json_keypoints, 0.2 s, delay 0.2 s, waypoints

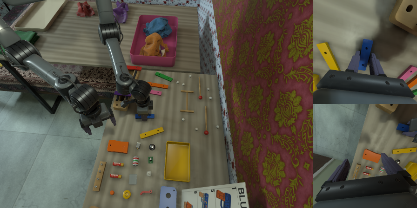R 533 32 945, 0 0 -100, 0 100 0, 94. L 485 236 814, 0 0 -100, -92 40 0, 31. Base. Camera 929 107 1618, -50 22 -84, 41 91 0
{"right": {"points": [533.2, 31.7, 1065.1, 533.1, -25.4, 945.1, 533.1, 88.6, 945.1]}, "left": {"points": [484.4, 235.7, 933.6, 461.2, 246.4, 813.6, 508.3, 226.1, 813.6]}, "base": [0.0, 0.0, 0.000]}

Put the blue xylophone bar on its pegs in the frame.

{"right": {"points": [533.4, 31.3, 1065.3, 533.4, -25.7, 945.3, 533.4, 88.3, 945.3]}, "left": {"points": [484.4, 235.7, 935.6, 475.6, 240.3, 815.6, 493.9, 232.2, 815.6]}, "base": [-0.4, 0.2, 0.000]}
